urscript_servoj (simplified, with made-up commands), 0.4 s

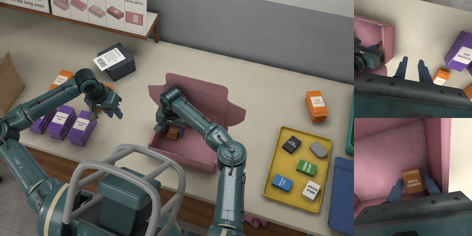R joints 89 -6 -94 54 92 -87 60, 523 70 20, -1 0 -100, 1 100 0, 53. L joints 103 64 -88 107 104 -86 45, 454 257 149, 14 -24 -96, 2 97 -24, 28. Torso joints 255. Base. Camera -224 -235 1305, 52 20 -83, 32 -95 -3
right: servoj([1.5603, -0.1013, -1.6381, 0.9411, 1.6052, -1.5176, 1.0497])
right: rq_move(132)
left: servoj([1.8058, 1.1104, -1.5417, 1.8641, 1.8188, -1.4983, 0.7781])
left: rq_move(190)
set_torso([0.255])
set_base([0.000, 0.000, 0.0000])

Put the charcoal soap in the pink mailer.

right: servoj([1.6626, 0.0814, -1.5644, 1.2012, 1.6550, -1.6214, 1.1304])
